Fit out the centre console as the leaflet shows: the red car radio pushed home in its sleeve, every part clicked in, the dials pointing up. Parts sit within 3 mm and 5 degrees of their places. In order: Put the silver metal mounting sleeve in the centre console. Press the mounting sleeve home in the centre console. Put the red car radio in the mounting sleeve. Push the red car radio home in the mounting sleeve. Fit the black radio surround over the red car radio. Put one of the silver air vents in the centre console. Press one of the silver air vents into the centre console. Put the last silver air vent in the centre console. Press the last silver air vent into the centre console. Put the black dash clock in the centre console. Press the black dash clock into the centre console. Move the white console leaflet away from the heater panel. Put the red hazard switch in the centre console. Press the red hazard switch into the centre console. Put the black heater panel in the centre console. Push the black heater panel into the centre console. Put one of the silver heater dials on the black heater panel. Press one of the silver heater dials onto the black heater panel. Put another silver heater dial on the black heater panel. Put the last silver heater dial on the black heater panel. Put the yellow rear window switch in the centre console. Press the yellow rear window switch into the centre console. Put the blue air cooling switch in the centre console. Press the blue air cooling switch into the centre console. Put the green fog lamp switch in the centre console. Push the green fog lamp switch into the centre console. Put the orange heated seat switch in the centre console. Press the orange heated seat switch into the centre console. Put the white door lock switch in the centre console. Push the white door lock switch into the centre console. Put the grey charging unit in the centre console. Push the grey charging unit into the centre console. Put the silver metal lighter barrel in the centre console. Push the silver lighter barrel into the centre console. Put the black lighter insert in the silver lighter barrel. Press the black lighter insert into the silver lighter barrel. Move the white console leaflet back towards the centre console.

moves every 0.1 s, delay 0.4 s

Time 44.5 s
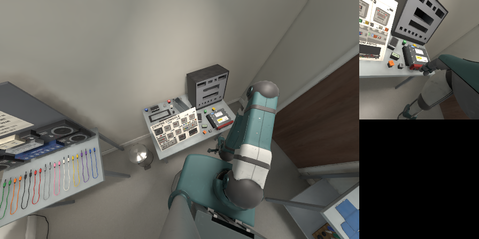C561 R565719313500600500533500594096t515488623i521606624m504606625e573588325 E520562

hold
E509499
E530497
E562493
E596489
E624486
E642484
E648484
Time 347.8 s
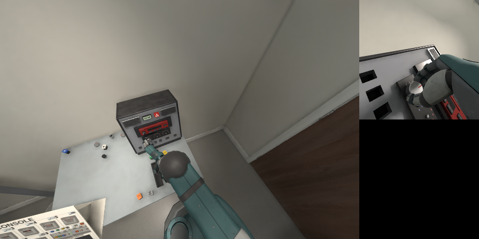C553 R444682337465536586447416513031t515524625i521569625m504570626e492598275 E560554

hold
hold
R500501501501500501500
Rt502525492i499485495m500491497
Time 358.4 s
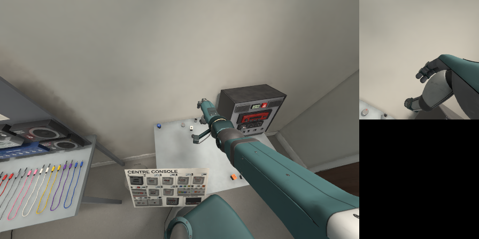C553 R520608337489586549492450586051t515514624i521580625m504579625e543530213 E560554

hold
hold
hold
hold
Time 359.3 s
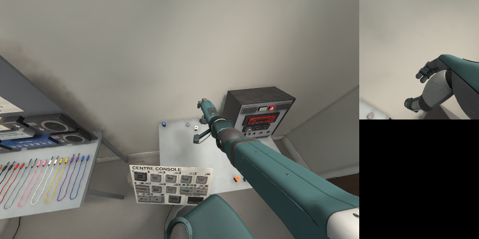C553 R520608337489586549492450586051t515514624i521580625m504579625e543530213 E560554

E400481
E425486
hold
hold
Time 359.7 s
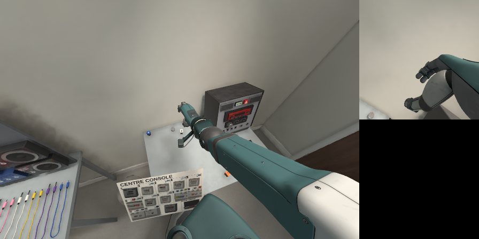C550 R492609339477586544471450582051t515514624i521580625m504579625e546531225 E545551

hold
hold
hold
hold
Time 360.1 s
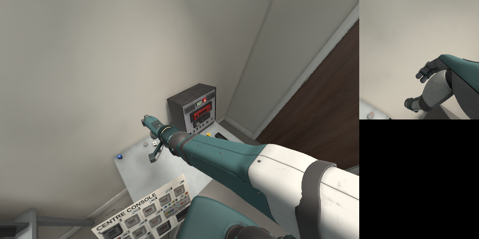C547 R460610332464586535447450569051t515514624i521580625m504579625e546532240 E527548

hold
R500502500
R500507500e500507500
R500515500e501516499
R500521500e500522500
R500526500e498522502
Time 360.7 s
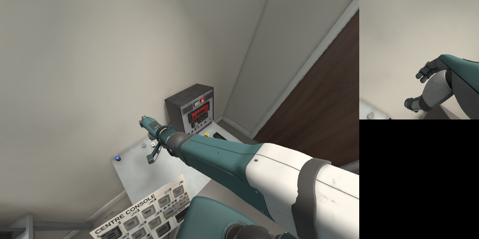C547 R459610331464586535447450568051t515514624i521580625m504579625e545532240 E527548

R500526500e498521502
R500523500e499521501
R501521500e500521500
R501520500e501521499
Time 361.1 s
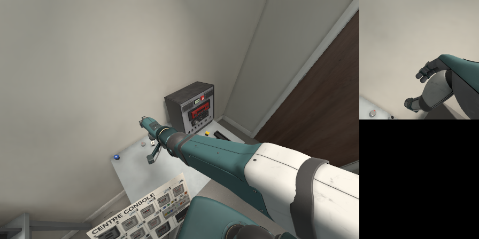C547 R459610331464586535447450568051t515514624i521580625m504579625e545531240 E527548

R500521500e500521500
R500520500e500521500
R500519500e501521499
R500515500e503521497
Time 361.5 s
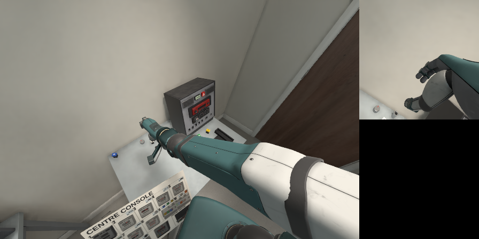C547 R459612331464586535447450568051t515514624i521580625m504579625e545531241 E527548

R500508500e503514497
hold
hold
hold
